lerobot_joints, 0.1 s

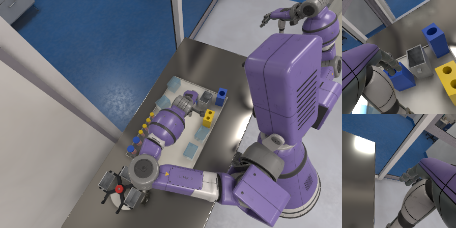R joints 5 65 65 115 71 -106 12, 323 -517 282, 0 -1 -100, 96 -27 0, 96, tips 15 -12 123, 21 106 124, 4 106 125, -12 107 122. L joints 123 36 -106 119 81 -43 22, 418 -18 150, -1 1 -100, -41 91 1, 79, tips 15 1 125, 24 -94 126, 7 -94 125, -10 -40 66. Torso joints 468. Base. Camera 150 319 1030, 34 -25 -91, -76 -64 -11
{"right_j1.pos": 5.4, "right_j2.pos": 65.0, "right_j3.pos": 65.1, "right_j4.pos": 115.4, "right_j5.pos": 70.6, "right_j6.pos": -105.6, "right_j7.pos": 12.2, "right_grip.pos": 100, "right_thumb_x.pos": 15.0, "right_thumb_y.pos": -12.0, "right_thumb_z.pos": 123.1, "right_index_x.pos": 21.1, "right_index_y.pos": 105.7, "right_index_z.pos": 124.2, "right_middle_x.pos": 4.0, "right_middle_y.pos": 106.2, "right_middle_z.pos": 125.3, "right_ring_x.pos": -12.5, "right_ring_y.pos": 106.7, "right_ring_z.pos": 121.6, "left_j1.pos": 123.2, "left_j2.pos": 36.3, "left_j3.pos": -106.3, "left_j4.pos": 118.9, "left_j5.pos": 80.8, "left_j6.pos": -42.8, "left_j7.pos": 22.3, "left_grip.pos": 83, "left_thumb_x.pos": 14.6, "left_thumb_y.pos": 0.5, "left_thumb_z.pos": 124.5, "left_index_x.pos": 23.9, "left_index_y.pos": -93.8, "left_index_z.pos": 125.9, "left_middle_x.pos": 6.5, "left_middle_y.pos": -94.0, "left_middle_z.pos": 125.5, "left_ring_x.pos": -9.8, "left_ring_y.pos": -40.2, "left_ring_z.pos": 66.0, "t1.pos": 468.1, "forward.pos": 0.0, "left.pos": 0.0, "turn_left.pos": 0.0}

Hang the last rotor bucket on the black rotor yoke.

{"right_j1.pos": 5.9, "right_j2.pos": 65.5, "right_j3.pos": 65.8, "right_j4.pos": 115.2, "right_j5.pos": 71.2, "right_j6.pos": -106.1, "right_j7.pos": 12.2, "right_grip.pos": 100, "right_thumb_x.pos": 14.9, "right_thumb_y.pos": -11.9, "right_thumb_z.pos": 123.1, "right_index_x.pos": 21.1, "right_index_y.pos": 105.6, "right_index_z.pos": 124.3, "right_middle_x.pos": 3.9, "right_middle_y.pos": 106.2, "right_middle_z.pos": 125.3, "right_ring_x.pos": -12.6, "right_ring_y.pos": 106.7, "right_ring_z.pos": 121.6, "left_j1.pos": 122.2, "left_j2.pos": 25.2, "left_j3.pos": -104.2, "left_j4.pos": 110.7, "left_j5.pos": 87.6, "left_j6.pos": -41.4, "left_j7.pos": 12.8, "left_grip.pos": 83, "left_thumb_x.pos": 14.6, "left_thumb_y.pos": 0.7, "left_thumb_z.pos": 124.5, "left_index_x.pos": 23.9, "left_index_y.pos": -93.8, "left_index_z.pos": 125.9, "left_middle_x.pos": 6.5, "left_middle_y.pos": -93.8, "left_middle_z.pos": 125.5, "left_ring_x.pos": -9.9, "left_ring_y.pos": -40.3, "left_ring_z.pos": 65.3, "t1.pos": 464.4, "forward.pos": 0.1, "left.pos": 0.0, "turn_left.pos": 0.0}
